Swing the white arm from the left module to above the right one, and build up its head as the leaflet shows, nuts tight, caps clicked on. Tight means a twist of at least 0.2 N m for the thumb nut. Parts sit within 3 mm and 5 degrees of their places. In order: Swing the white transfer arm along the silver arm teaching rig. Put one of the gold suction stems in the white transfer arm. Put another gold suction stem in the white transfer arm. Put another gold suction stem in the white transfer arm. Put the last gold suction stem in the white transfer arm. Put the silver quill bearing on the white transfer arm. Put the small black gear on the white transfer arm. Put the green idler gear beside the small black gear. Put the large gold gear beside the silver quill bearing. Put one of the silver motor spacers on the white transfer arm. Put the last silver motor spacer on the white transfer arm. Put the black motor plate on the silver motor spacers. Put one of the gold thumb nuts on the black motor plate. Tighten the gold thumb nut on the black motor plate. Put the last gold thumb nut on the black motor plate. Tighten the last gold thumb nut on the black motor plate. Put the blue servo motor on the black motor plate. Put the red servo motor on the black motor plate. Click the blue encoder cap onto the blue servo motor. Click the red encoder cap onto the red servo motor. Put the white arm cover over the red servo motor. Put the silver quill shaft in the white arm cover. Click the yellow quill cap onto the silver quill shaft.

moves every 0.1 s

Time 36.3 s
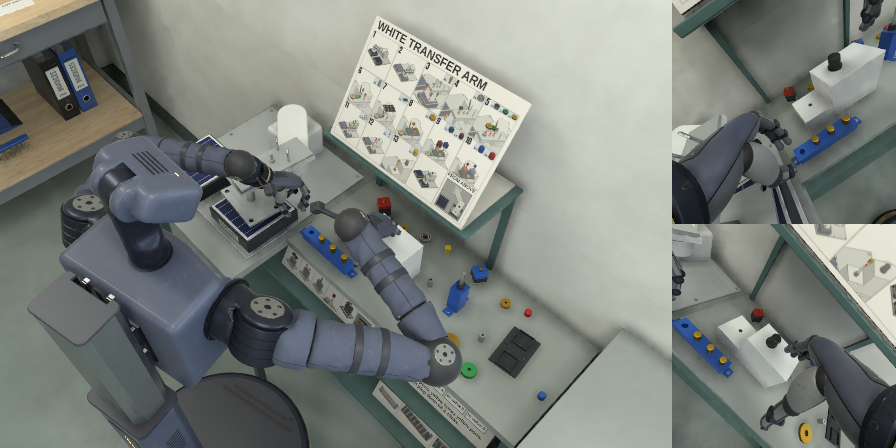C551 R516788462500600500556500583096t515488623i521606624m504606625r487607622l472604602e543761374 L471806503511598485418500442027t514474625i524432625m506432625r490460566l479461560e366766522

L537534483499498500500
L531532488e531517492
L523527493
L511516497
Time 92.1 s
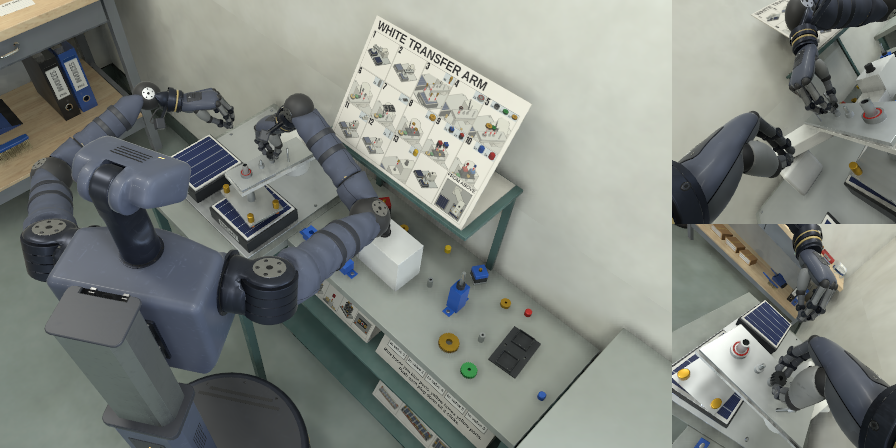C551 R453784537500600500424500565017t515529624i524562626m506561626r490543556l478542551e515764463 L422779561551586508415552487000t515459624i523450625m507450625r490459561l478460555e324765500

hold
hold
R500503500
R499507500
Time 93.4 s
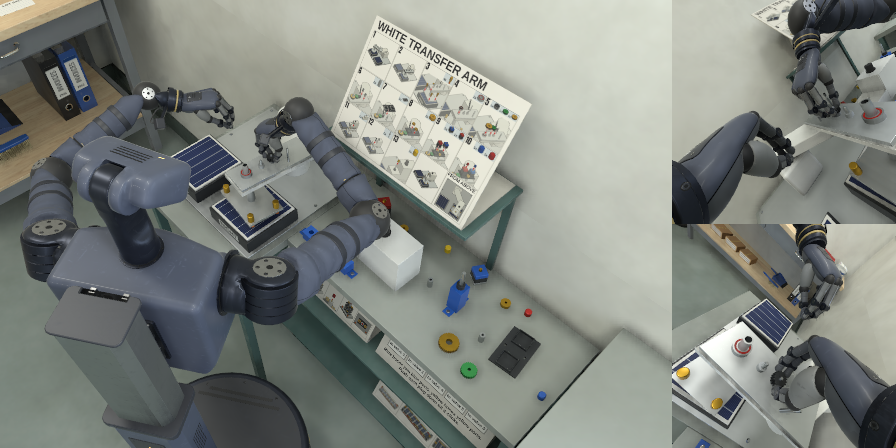C551 R452787537500600500424500565020t515527625i524563627m506561626r490543556l478542551e515766463 L422779560551586508415552487000t515459624i523450625m507450625r490459561l478460555e324765500

R500499500t500498500i500503500m500503500
R503487497500501499500t500497500i500504499m500504500e504491500
R507474491500502500500t500501500i500499500m500499500e509485498
R518476477500503500500t500494500i500508500m500508500r500499502l500499501
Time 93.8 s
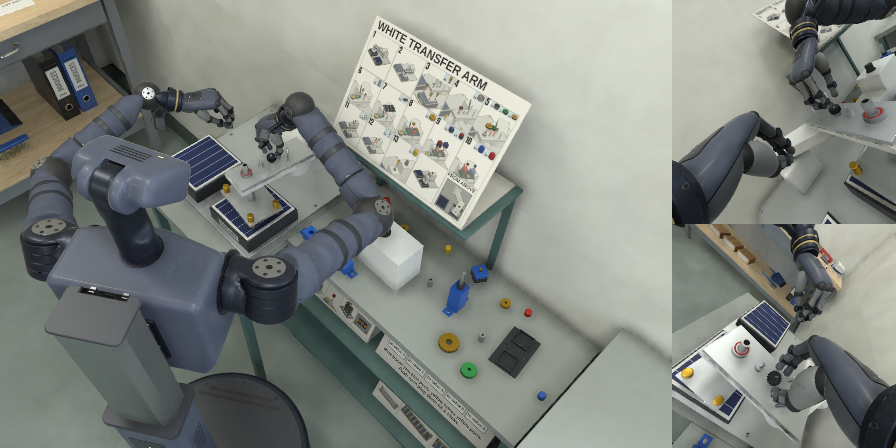C551 R454780535500600500426500567024t515526625i524565626m506564626r490543556l478542551e517763462 L422779561551586508415552487000t515459624i523450625m507450625r490459561l478460555e324765500

R528487463500505500500t500489500i500513500m500514500r500498505l501497503
R535497457500506500500r500499504l500499504
R537505457499506500500t500494499m501507499r500497504l500500504
R536511459499505500500i500502499r500498504l501499504
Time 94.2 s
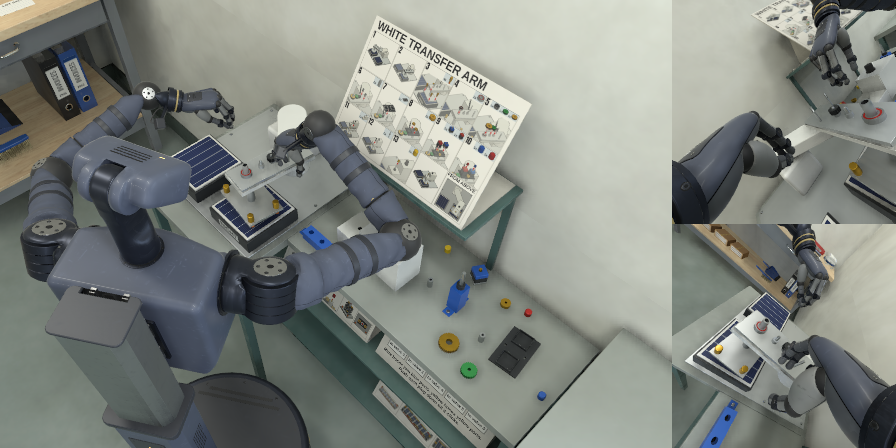C551 R469780517500600501432500573048t515515624i524578626m506578625r490540561l478540555e530763447 L423779560551586508415552487000t515459624i523450625m507450625r490459561l478460555e324765500

R536515461499505500500l501499504
R537519462499506500500r500500502l501499503
R537520462499506500500r500500502
R537520463500505500500l500500501
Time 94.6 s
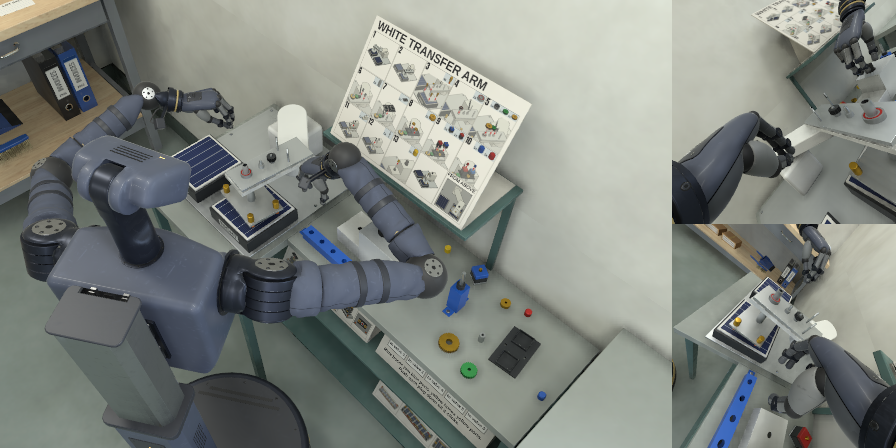C551 R484787500500600500438500579048t515515624i524579625m507578625r490539565l479539559e542763422 L422779561551586508415552487000t515459624i523450625m507450625r490459561l478460555e324765500

R538519463500505500500r500501501
R538518463499505500500r500501501
R537517462499505500500
R536516462500506500500
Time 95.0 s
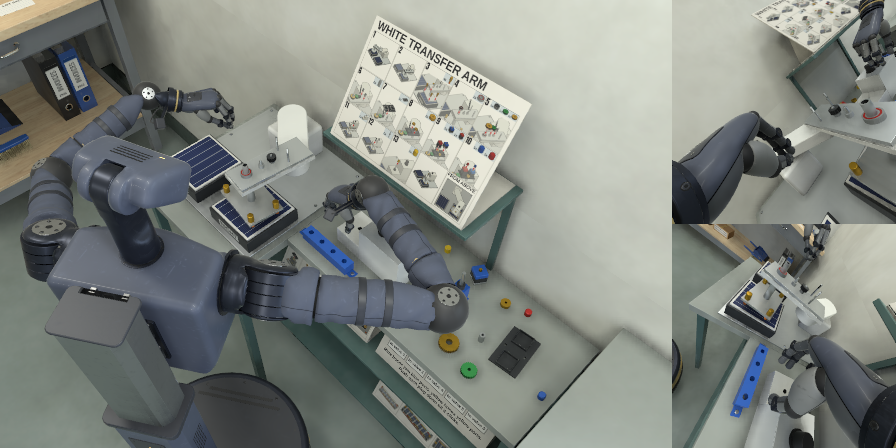C551 R500795484500600500444500583048t515515624i524579625m507578625r490540566l479539559e547749395 L422779561551586508415552487000t515459624i523450625m507450625r490459561l478460555e324765500

R536516461500506500500
R535516459500506500500e487444455
R534516459500506500500e483452463
R534516459500507500500e482464467
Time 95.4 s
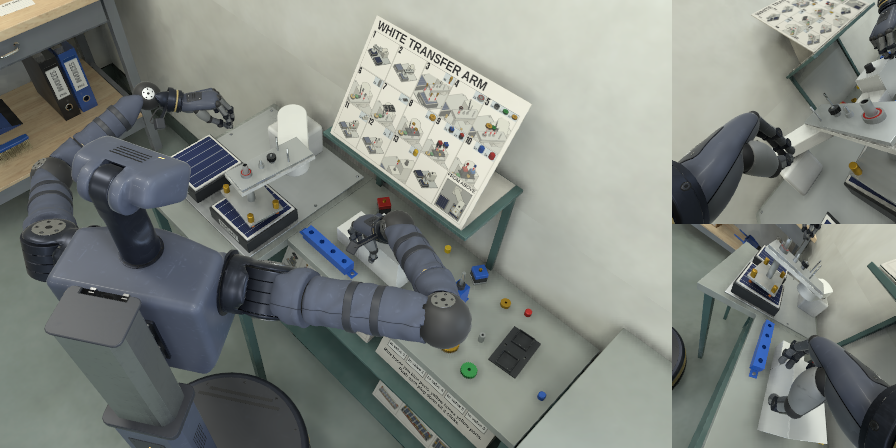C551 R515802466500600501452500588048t515515624i524579625m507578625r490540566l479539559e541726375 L422779560551586508415552487000t515459624i523450625m507450625r490459561l478460555e324765500

R534516458499507500500
R534516459499508500500
R535516459500508500500
R536516461500508500500
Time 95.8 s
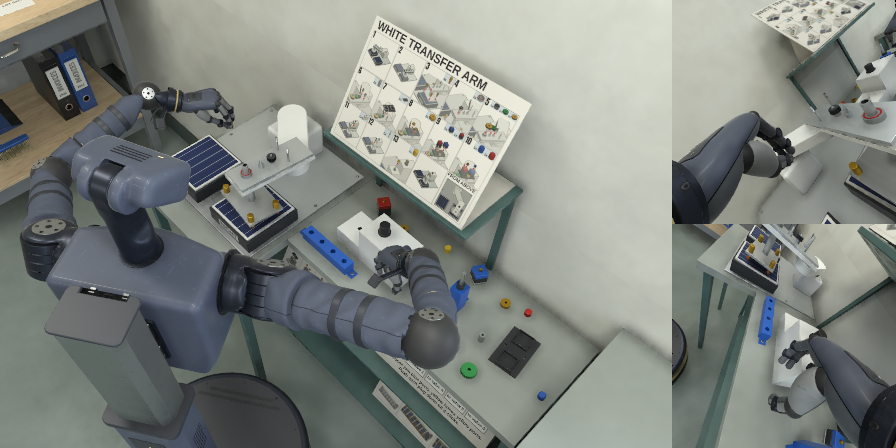C551 R530809448500600501463499593048t515515624i524579625m507578625r490540566l479539559e534718363 L422779561551586508415552487000t515459624i523450625m507450625r490459561l478460555e324765500

R538516462499508500500
R539516464499508500500
R541516466500508500500
R542516467500509500500
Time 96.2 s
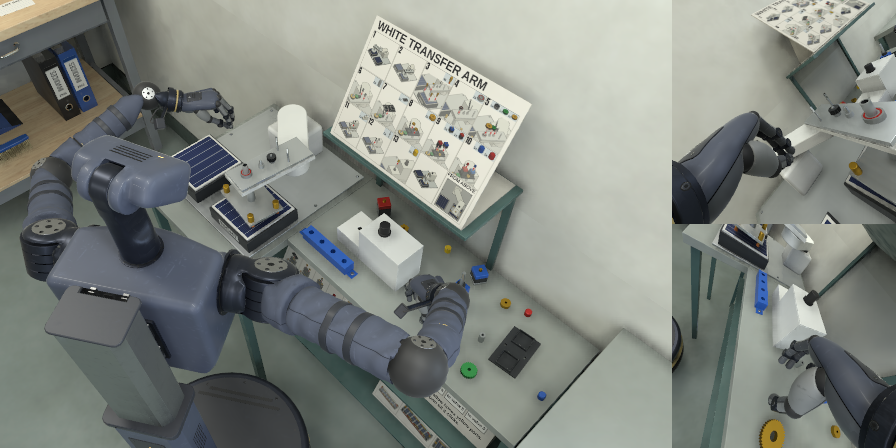C551 R546816433500600501475499597048t515515624i524579625m507578625r490540566l479539559e528722353 L422779561551586508415552487000t515459624i523450625m507450625r490459561l478460555e324765500

R542516467499509499500
R542516467499508499500
R542514467500508500500
R541513465500509500500e496520491
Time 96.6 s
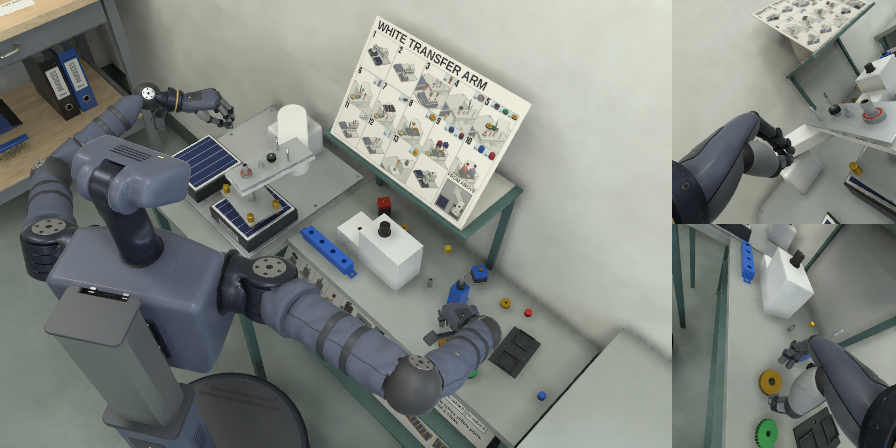C551 R564822418500600501488499599048t515515624i524579625m507578625r490540566l479539559e526729348 L422779561551586508415552487000t515459624i523450625m507450625r490459561l478460555e324765500

R538513464499509499500e494524489
R529515469499508499500e496524492
R520516476500506500500e498518496
R510511487500503500500e500511499
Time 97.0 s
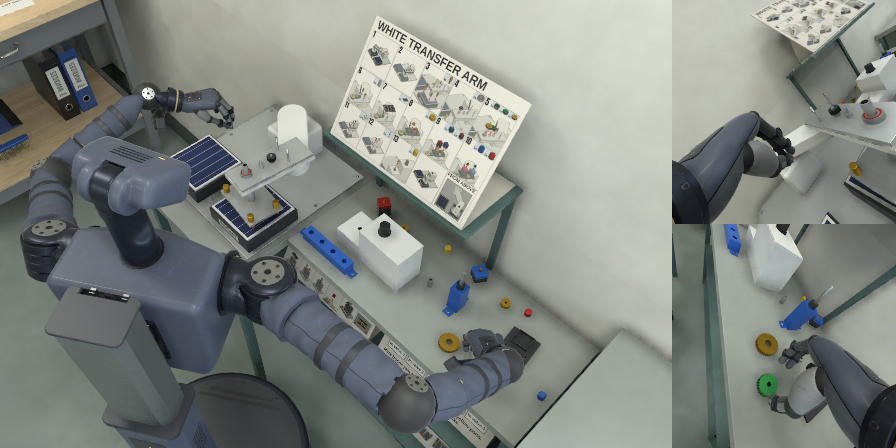C551 R576829406500600501498499600048t515515624i524579625m507578625r490540566l479539559e524738345 L422779560551586508415552487000t515459624i523450625m507450625r490459561l478460555e324765500

hold
hold
hold
R498509500
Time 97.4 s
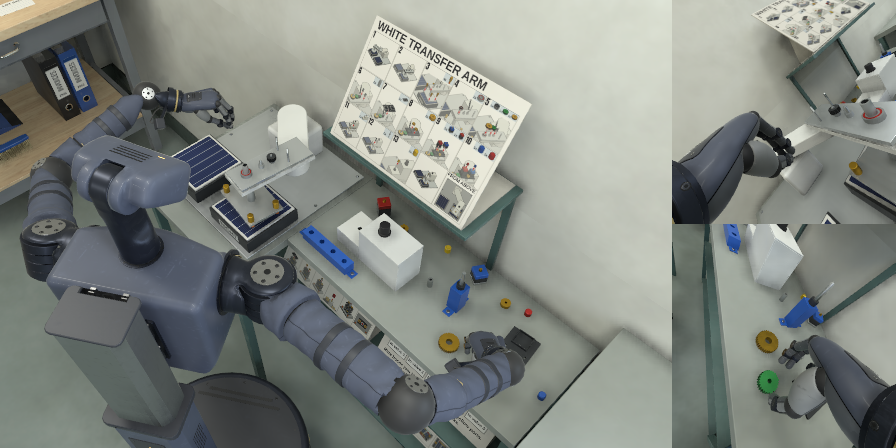C551 R576830406500600500498500600048t515515624i524579625m507578625r490540566l479539559e524739344 L422779561551586508415552487000t515459624i523450625m507450625r490459561l478460555e324765500

R496518499
R497520499
R498516499t500504500i500496500m500496500
R499509500t500505500i500495500
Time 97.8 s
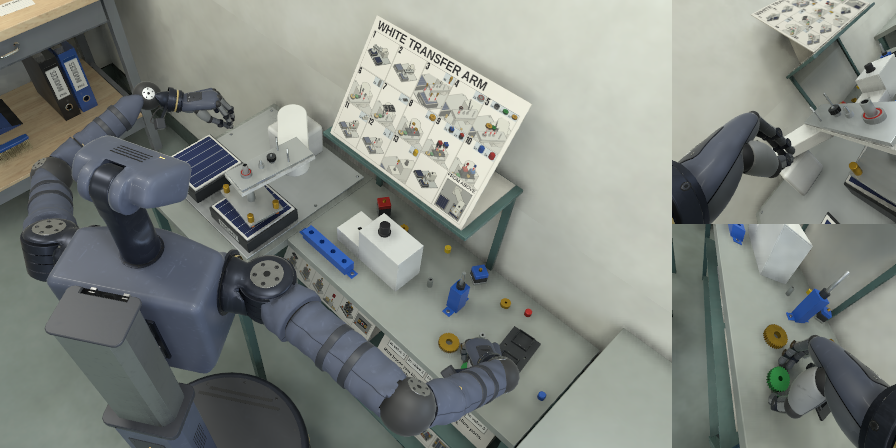C551 R574837405500600500498500600045t515517624i524577625m507576625r490540566l479539559e525743345 L422779560551586508415552487000t515459624i523450625m507450625r490459561l478460555e324765500

Rm500496500
Rt500504500i500496500m500496500
Ri500496500m500496500
Rt500503500i500496500m500496500
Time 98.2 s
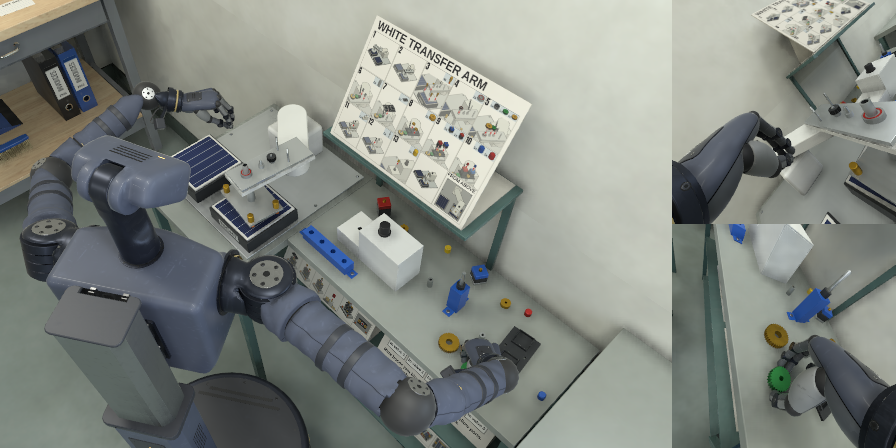C551 R574837405500600500498500600036t515520624i524571625m507571625r490540566l479539559e525744345 L422779561551586508415552487000t515459624i523450625m507450625r490459561l478460555e324765500

Rt500503500i500496500m500496500
Rt500499500i500496500m500496500
Rt500503500i500499500m500499500
Rt501511498i499497499m500497498r500500498l500500498
Rt501518497i499495499m499495498r500500497l501500497
R499498501t501518497i499493499m499493498r500500497
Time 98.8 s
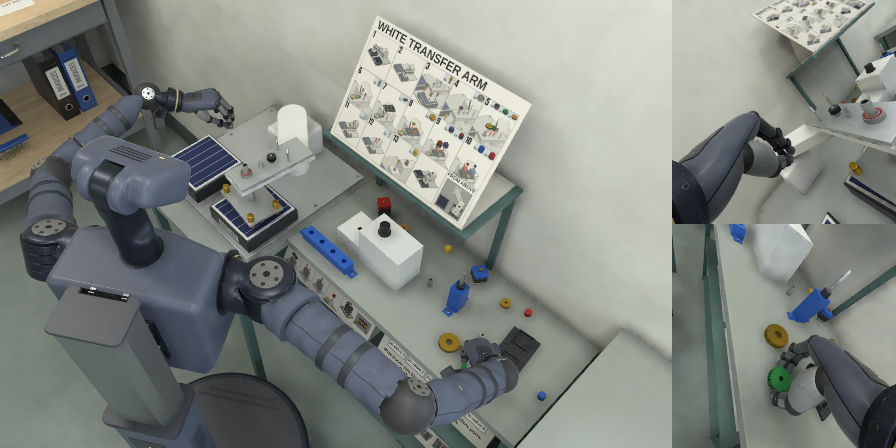C551 R574837405500600500498500600033t515522624i524570625m506570625r490540564l479539557e525744345 L422779560551586508415552487000t515459624i523450625m507450625r490459561l478460555e324765500

R495487505500499500500i499491498m500492498r500500497l501501497
R489476510500497500500i499490498m500491498r500500497
R478473520500495500500t501516496m500491497r500500497l500500498
R468476529500493500500r500500497l500500498
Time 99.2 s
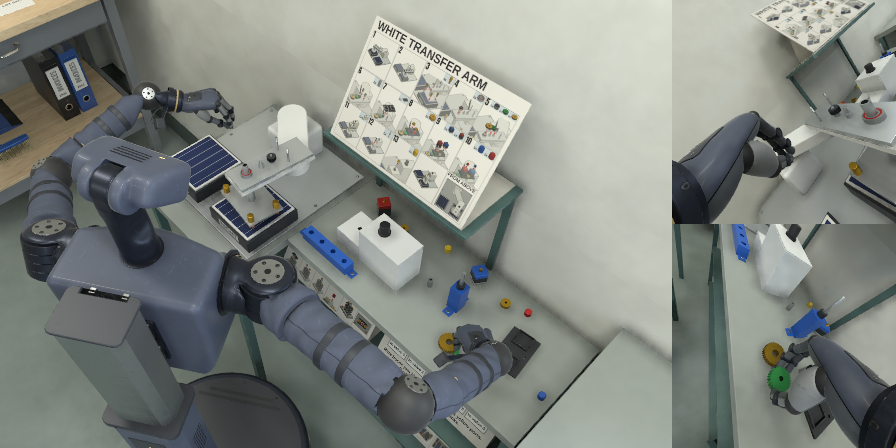C551 R568828412500600500493500600032t515522624i524570625m506569625r490540560l479540554e524738344 L422779560551586508415552487000t515459624i523450625m507450625r490459561l478460555e324765500

R462479534500492500500e503478506
R461481534500491500500r500501497l500501498
R461481534500491501500
R461481534500492501500
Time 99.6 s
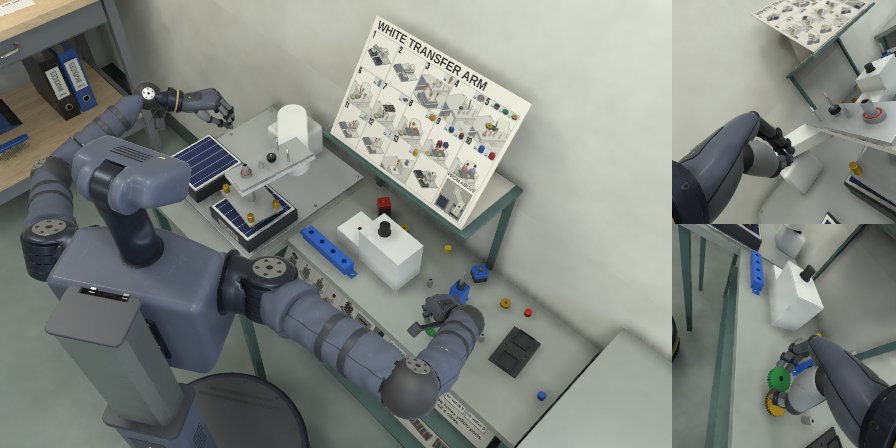C551 R551820427500600500480500598032t515522624i524570625m506569625r490541557l479541552e525729347 L422779561551586508415552487000t515459624i523450625m507450625r490459561l478460555e324765500

R461482535500492500500r499501499l500501499
R462482535501492500500
R463483536501493500500
R464484537500493500500r500501499
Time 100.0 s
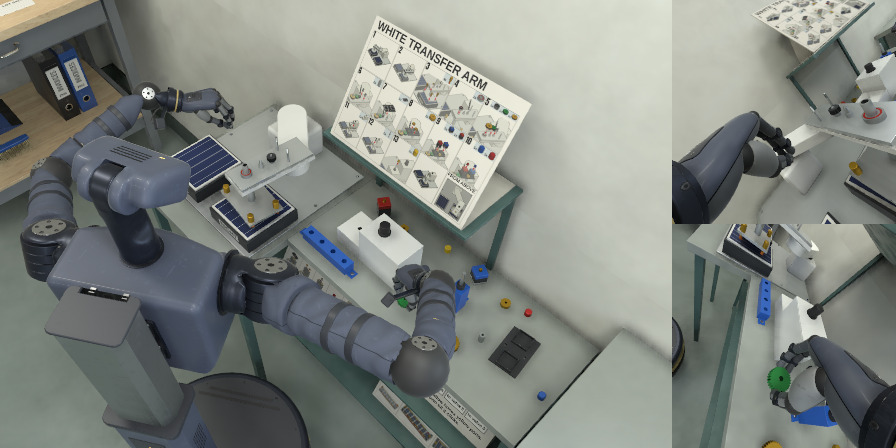C551 R535812442501600500469500595032t515522624i524570625m506569625r490542557l478542551e529723353 L422779560551586508415552487000t515459624i523450625m507450625r490459561l478460555e324765500

R464486539500493501500
R466486541500494501500
R467486542500494500500
R468486542501495500500
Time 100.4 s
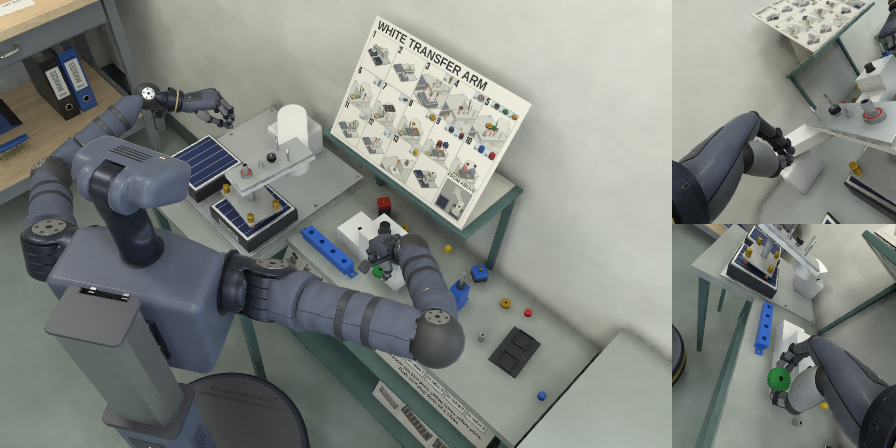C551 R521806460500600499460501592032t515522624i524570625m506569625r490542556l478542551e537724366 L422779561551586508415552487000t515459624i523450625m507450625r490459561l478460555e324765500

R468486542501495500500
R469485542500496500500
R468484541500496500500
R466484540501497500500
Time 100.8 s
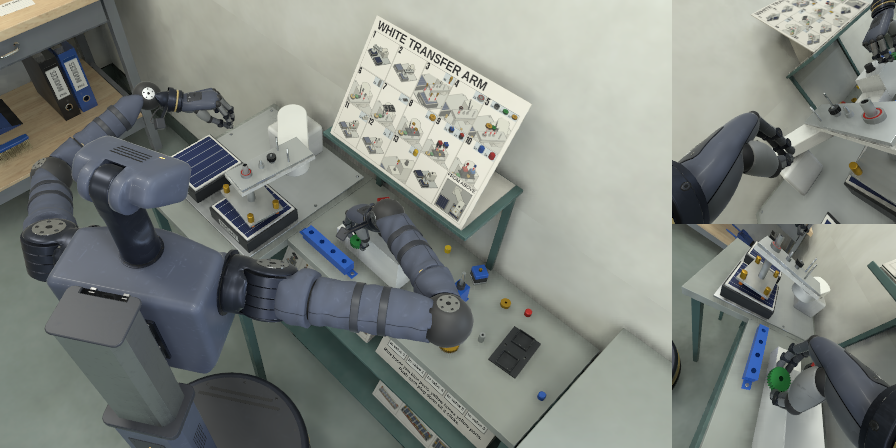C551 R507800478500600500454500589032t515522624i524570625m506569625r490542556l478542551e545737381 L422779561551586508415552487000t515459624i523450625m507450625r490459561l478460555e324765500

R464484538501497500500
R463483536500497500500
R461483535500497500500
R460483534
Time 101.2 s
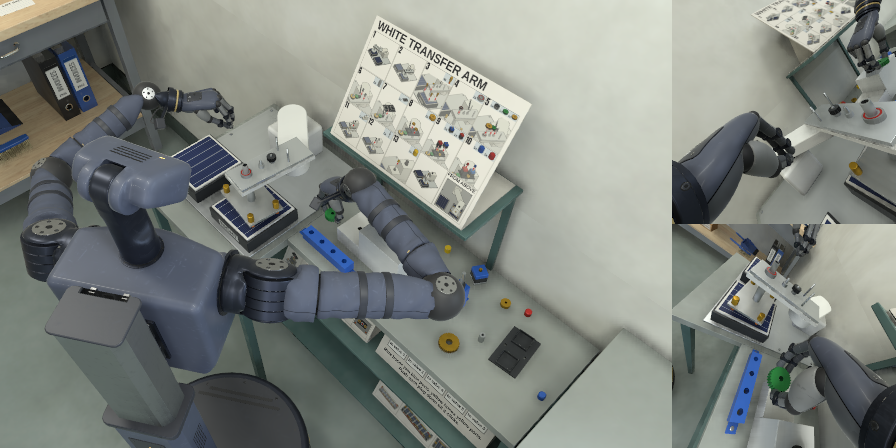C551 R491793494500600500451500587032t515522624i524570625m506569625r490542556l478542551e547752404 L422779561551586508415552487000t515459624i523450625m507450625r490459561l478460555e324765500

R460483534501499500500e489520558
R459484533501498500500e484513559
R459485533e480510558
R459485533500499500500e476507556
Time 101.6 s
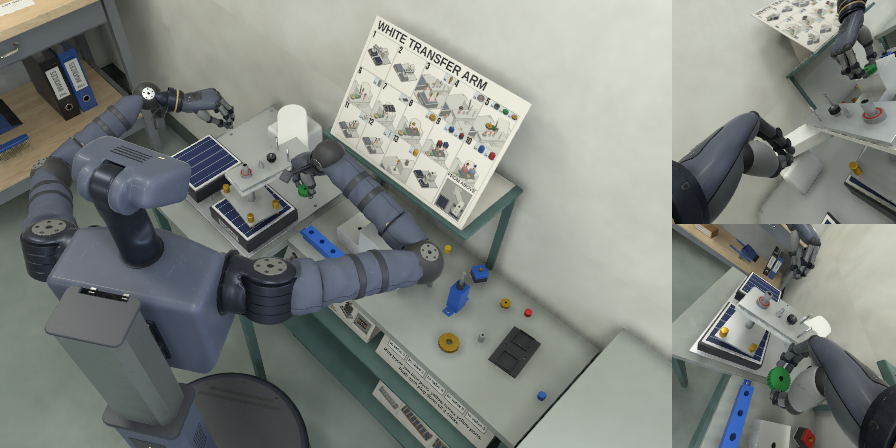C551 R474786509500600500449500586032t515522624i524570625m506569625r490542556l478542551e541759429 L422779561551586508415552487000t515459624i523450625m507450625r490459561l478460555e324765500

R459485532500499500500e473503553
R459484532e471497550
R459484532
R459485532501499500500
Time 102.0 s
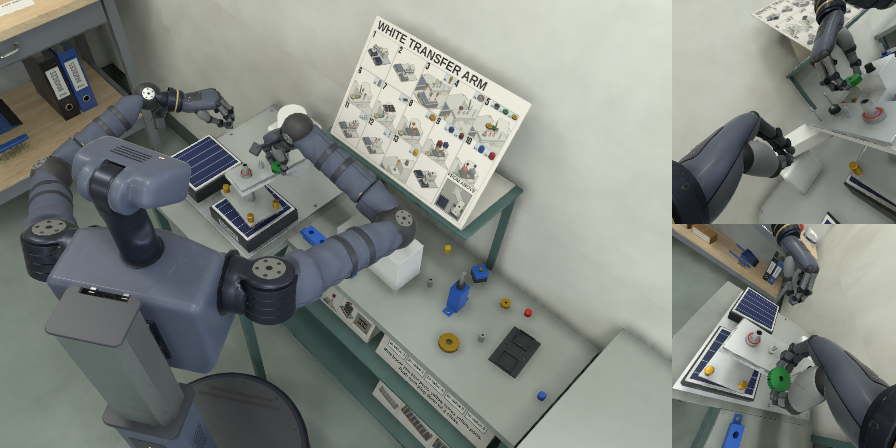C551 R457779523500600500448500586032t515522624i524570625m506569625r490542556l478542551e528759451 L422779561551586508415552487000t515459624i523450625m507450625r490459561l478460555e324765500

R462490530
R467496526
R480503516
R492508506
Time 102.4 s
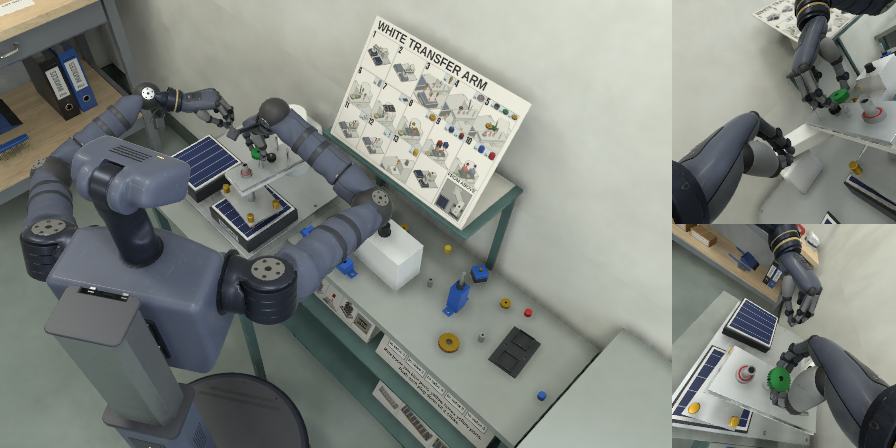C551 R445779533501600500448500585032t515522624i524570625m506569625r490542556l478542551e516758464 L422779561551586508415552487000t515459624i523450625m507450625r490459561l478460555e324765500

hold
R501502499
hold
hold
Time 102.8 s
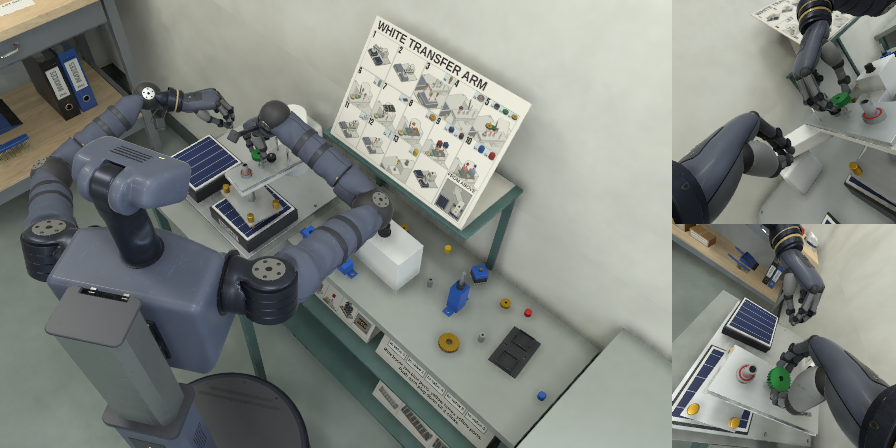C551 R445780533500600501448500585032t515522624i524570625m506569625r490542556l478542551e516759464 L422779561551586508415552487000t515459624i523450625m507450625r490459561l478460555e324765500

R501502499
R502505499
R501506499
R500505499
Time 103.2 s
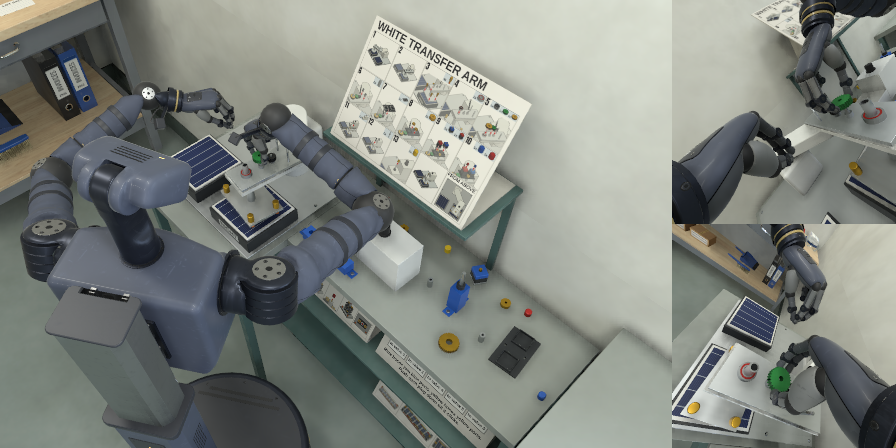C551 R446782533500600501448500585032t515522624i524570625m506569625r490542556l478542551e517760463 L422779561551586508415552487000t515459624i523450625m507450625r490459561l478460555e324765500

R500504500
R500504500m500493498r500501500
R500504500
R500504500
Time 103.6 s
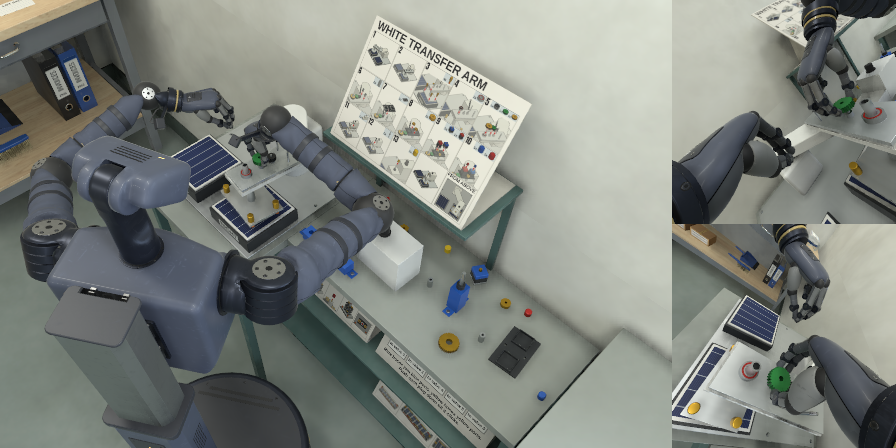C551 R445783533500600501448500585032t515522624i524569625m506569625r490543556l478542551e517761463 L422779561551586508415552487000t515459624i523450625m507450625r490459561l478460555e324765500

hold
hold
hold
R500500500
R500501500
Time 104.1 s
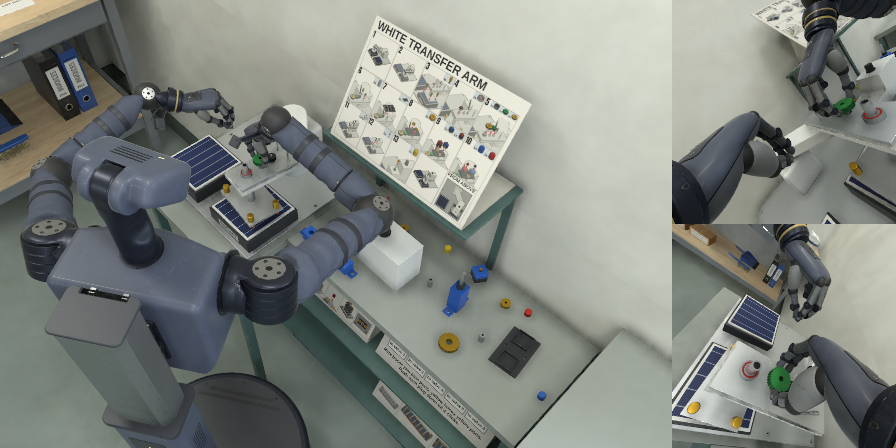C551 R446784533500600501448500585032t515522624i524569625m506569625r490543556l478542551e517761463 L422779561551586508415552487000t515459624i523450625m507450625r490459561l478460555e324765500

R500504500
R500507500
R499507500
R499506500
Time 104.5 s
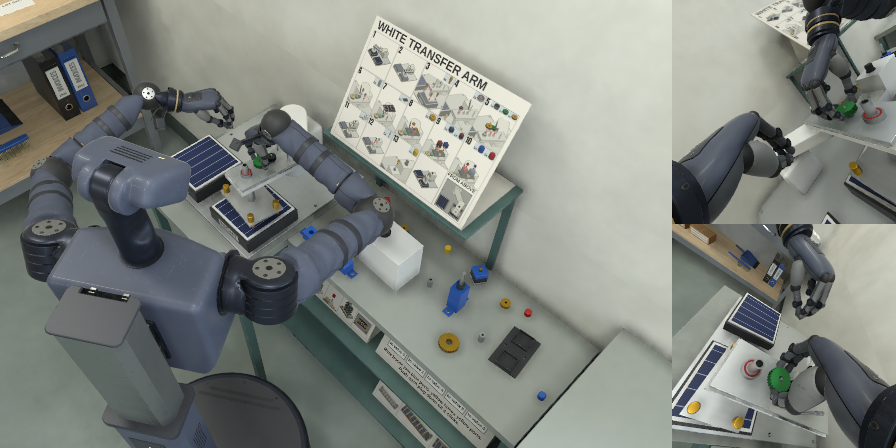C551 R446786533500600501448500585032t515522624i524569625m506569625r490543556l478542551e517762462 L422779561551586508415552487000t515459624i523450625m507450625r490459561l478460555e324765500

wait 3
Rt501509498i499496499m500496499
Rt500501500i500501500m500500501
Rt500499500i500502500m500502500
R500498500t500498500i500503500m500503500
R503487498t500497500i500504500m500504499
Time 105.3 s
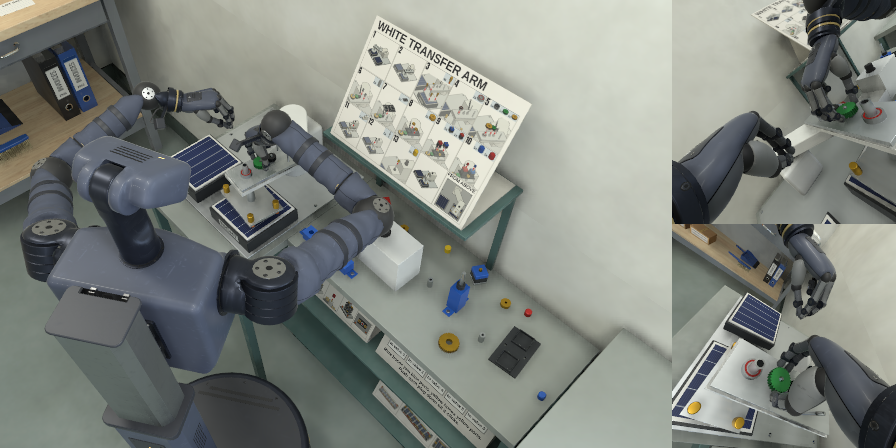C551 R446786532500600500448500585038t514519624i524572625m506571625r490543556l478542551e517762462 L422779561551586508415552487000t515459624i523450625m507450625r490459561l478460555e324765500

R508476493t501500500i500501500m500500499
R520478481t500492500i500508500m500509500r500498502l500499502
R533487471t501491500i500511500m500512500r500498504l501498503
R541499465499501500500r500498507l501498505
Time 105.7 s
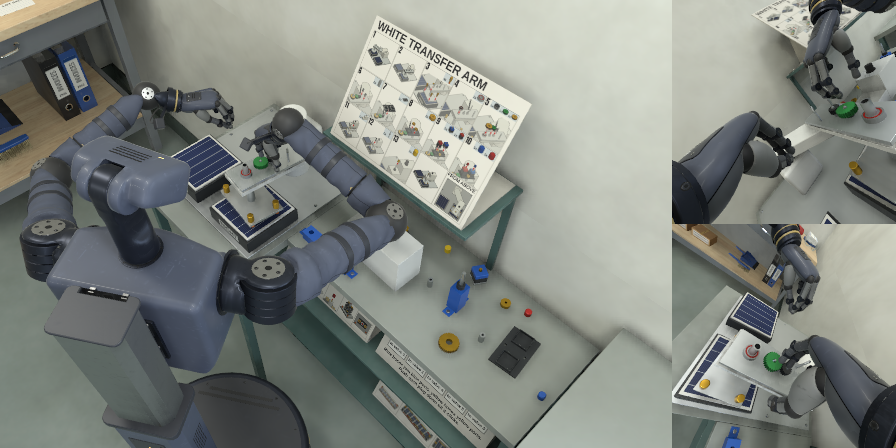C551 R456779523500600501448499585055t515511624i524582626m506582625r490541559l479540554e524759456 L422779561551586508415552487000t515459624i523450625m507450625r490459561l478460555e324765500

R541507464m500505500l500500504e535498457
R540513465r500499504l500500503e533500452
R539516466r500500502e529501449
R538519467r500500502l500500502
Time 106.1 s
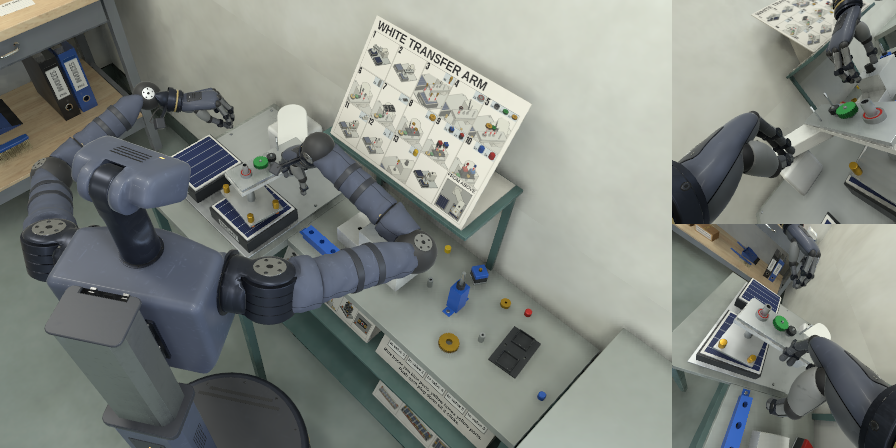C551 R472784508500600501448500586060t515509624i524584625m506584625r490540564l478540557e538760436 L422779561551586508415552487000t515459624i523450625m507450625r490459561l478460555e324765500

R538520467r500500502
R539521467499501500500l500500501
R539519467
R538518467l501499501
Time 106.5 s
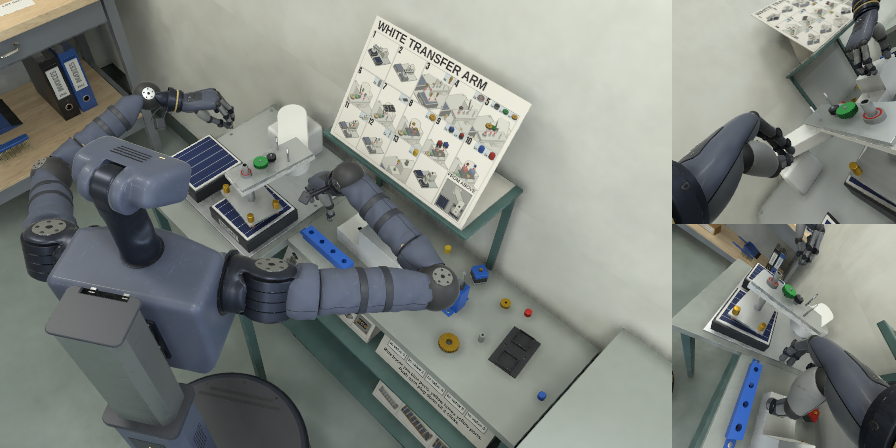C551 R489793494500600500449500586060t515509624i524584625m506584625r490540566l478540559e546756411 L422779561551586508415552487000t515459624i523450625m507450625r490459561l478460555e324765500

R538518466500501500500
R538518465
R537518464500501500500
R535518464
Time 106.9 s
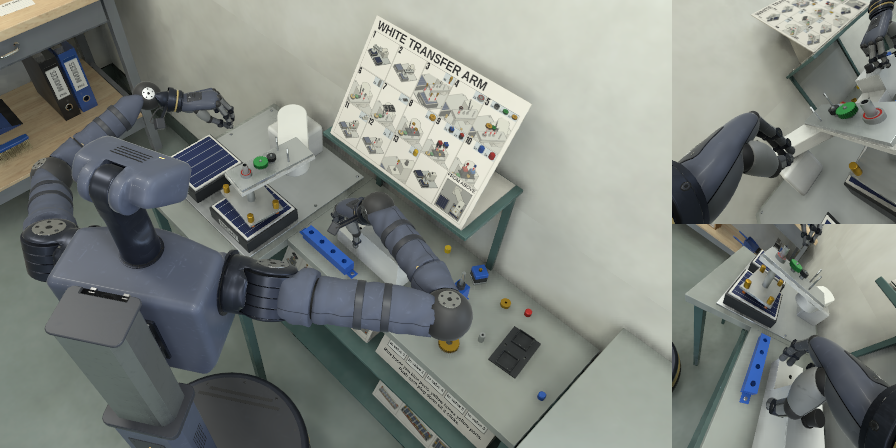C551 R505801478500600501450500587060t515509624i524584625m506584625r490540566l479539560e546741387 L422779560551586508415552487000t515459624i523450625m507450625r490459561l478460555e324765500

R534518463500502500500
R534517461499503500500e487467464
R533516460499503500500
R532516460500503500500
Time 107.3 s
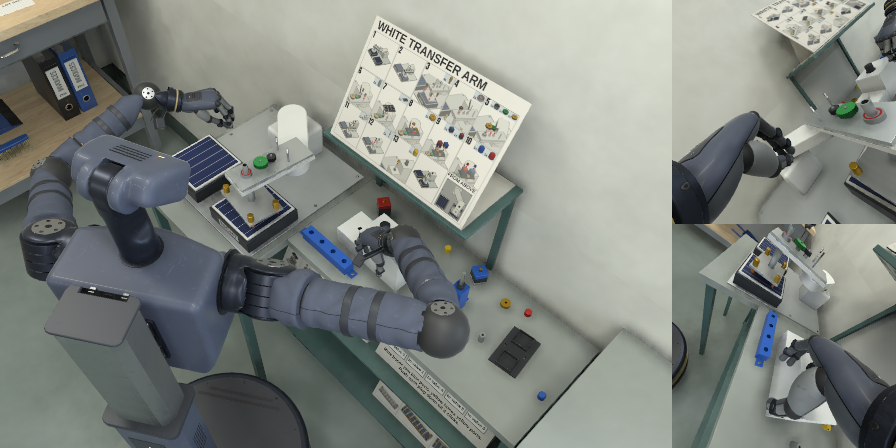C551 R519808461500600500454500589060t515509624i524584625m506584625r490540566l479539560e540727372 L422779561551586508415552487000t515459624i523450625m507450625r490459561l478460555e324765500

R532516459500503500500
R533515460500503500500
R535515462500503500500
R538516466499503500500
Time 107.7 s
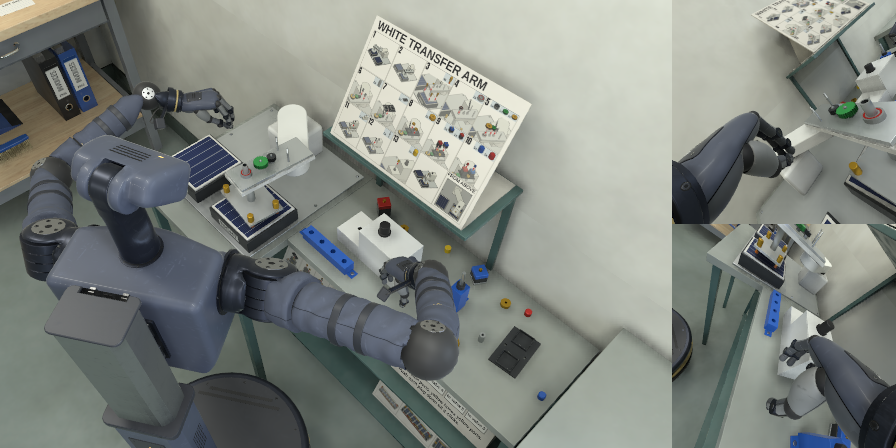C551 R533815444500600501459499591060t515509624i524584625m506584625r490540566l479539560e534723360 L422779560551586508415552487000t515459624i523450625m507450625r490459561l478460555e324765500

R542517470499504500500
R544517474500504500500
R546516476500504500500
R546515477499504499500
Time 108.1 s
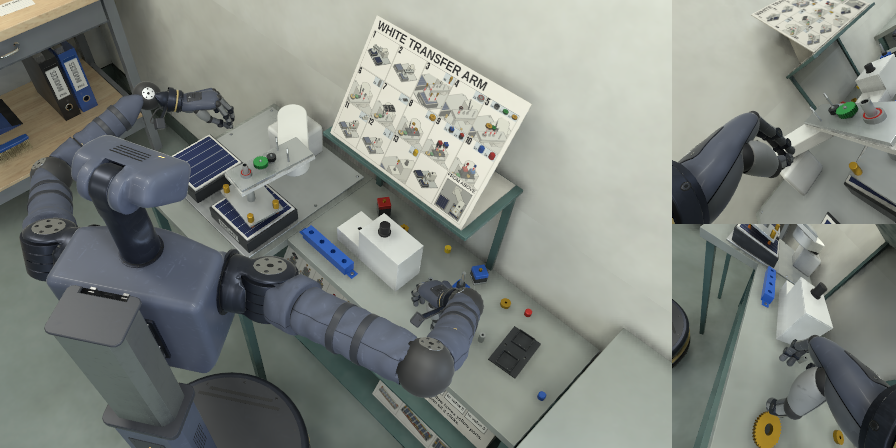C551 R552822433499600501465499593060t515509624i524584625m506584625r490540566l479539560e532728355 L422779560551586508415552487000t515459624i523450625m507450625r490459561l478460555e324765500

R544515478499504499500
R536517481500504499500
R525518485500503500500
R512512492
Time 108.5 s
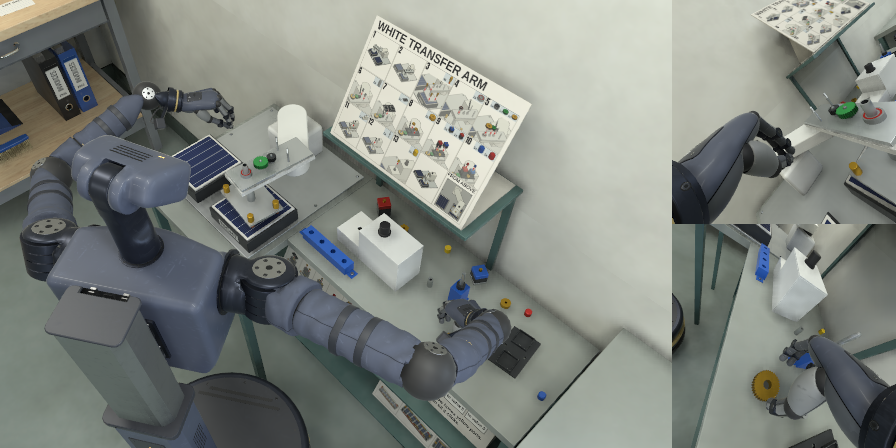C551 R566829425499600500469500595060t515509624i524584625m506584625r490540566l479539560e534734356 L422779560551586508415552487000t515459624i523450625m507450625r490459561l478460555e324765500

R503504497
hold
hold
R498509498
